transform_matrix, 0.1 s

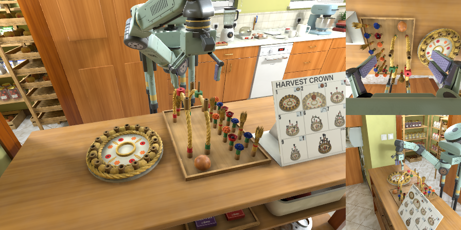R 743 -57 299, 0 0 -100, 1 -100 0, 120. Base. Camera 1238 -236 522, -82 17 -54, 22 97 -4
matrix: 1.000 0.012 -0.003 0.743 0.012 -1.000 0.004 -0.057 -0.003 -0.004 -1.000 0.299; gripper: 0.120
base: 0.000 0.000 0.000

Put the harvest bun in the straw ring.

matrix: 1.000 0.012 -0.003 0.743 0.012 -1.000 0.003 -0.056 -0.003 -0.003 -1.000 0.299
base: -0.004 -0.019 0.000
